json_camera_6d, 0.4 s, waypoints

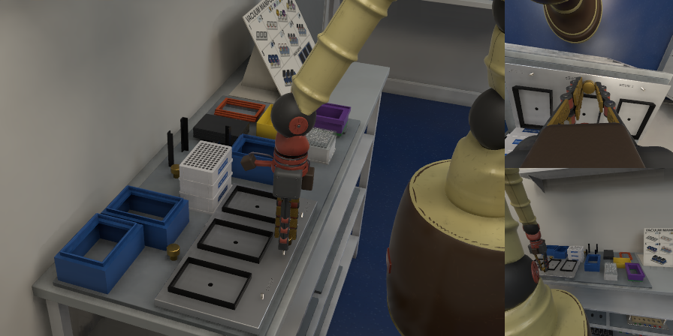R 66 138 1303, -3 84 54, -16 53 -83, 26. Base. Camera 1752, 3 -85 -53
{"arm": {"position": [0.066, 0.138, 1.303], "rotation": [0.987, 0.109, -0.116, -0.156, 0.529, -0.834], "gripper": 0.026}, "base": [0.000, 0.000, 0.000]}

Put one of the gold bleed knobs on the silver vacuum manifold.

{"arm": {"position": [0.066, 0.143, 1.306], "rotation": [0.987, 0.108, -0.116, -0.156, 0.529, -0.834], "gripper": 0.021}, "base": [0.000, 0.000, 0.000]}
